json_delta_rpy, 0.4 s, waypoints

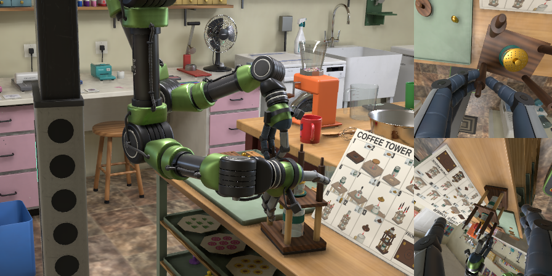R 379 -442 226, 57 54 -62, -81 22 -55, 126, tips 0 -75 146, 12 74 147, -12 74 147. L 443 -162 229, -2 7 -100, 17 -98 -7, 11, tips 0 13 145, 12 -14 146, -12 -16 147. Base. Camera -198 -1606 725, 28 92 -27, 96 -29 2

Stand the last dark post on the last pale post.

{"right": {"position": {"x": 0.3, "y": 0.4, "z": 0.6}}, "left": {"position": {"x": -0.7, "y": 0.4, "z": -0.2}, "rotation": {"roll": -0.5, "pitch": 0.0, "yaw": 0.0}, "grip": 0.32, "thumb": {"thumb_x": 0.0, "thumb_y": 16.4, "thumb_z": 0.9}, "index": {"index_x": 0.0, "index_y": -14.5, "index_z": 0.4}, "middle": {"middle_x": 0.0, "middle_y": -12.9, "middle_z": -0.1}}}
